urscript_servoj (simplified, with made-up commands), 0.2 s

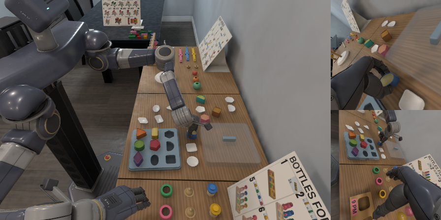R joints 85 80 -63 94 111 -93 -47, 400 -361 212, 0 0 -100, 50 86 0, 96, tips 15 -12 123, 21 106 124, 4 106 125, -13 107 122, -28 104 102. L joints 6 89 -109 67 72 -99 139, 544 108 34, 0 0 -100, -24 -97 0, 28, tips 15 -25 124, 24 -68 125, 6 -69 125, -10 -40 62, -21 -40 56. Torso joints 479. Camera 564 -514 759, -17 71 -68, 97 22 -2
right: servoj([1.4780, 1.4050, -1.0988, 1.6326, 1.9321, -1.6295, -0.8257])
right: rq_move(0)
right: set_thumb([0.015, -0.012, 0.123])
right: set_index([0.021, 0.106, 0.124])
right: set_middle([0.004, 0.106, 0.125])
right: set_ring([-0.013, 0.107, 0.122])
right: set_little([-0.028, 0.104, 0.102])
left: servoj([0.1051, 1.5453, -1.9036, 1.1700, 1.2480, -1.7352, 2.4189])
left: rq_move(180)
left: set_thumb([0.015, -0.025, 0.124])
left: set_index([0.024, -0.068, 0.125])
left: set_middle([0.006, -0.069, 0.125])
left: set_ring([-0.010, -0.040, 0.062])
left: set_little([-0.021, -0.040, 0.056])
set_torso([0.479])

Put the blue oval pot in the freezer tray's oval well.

left: servoj([0.1060, 1.5475, -1.9018, 1.1720, 1.2490, -1.7374, 2.4186])
left: rq_move(219)
left: set_thumb([0.017, -0.043, 0.120])
left: set_index([0.023, -0.058, 0.123])
left: set_middle([0.006, -0.061, 0.122])
left: set_ring([-0.010, -0.040, 0.060])
left: set_little([-0.021, -0.040, 0.054])
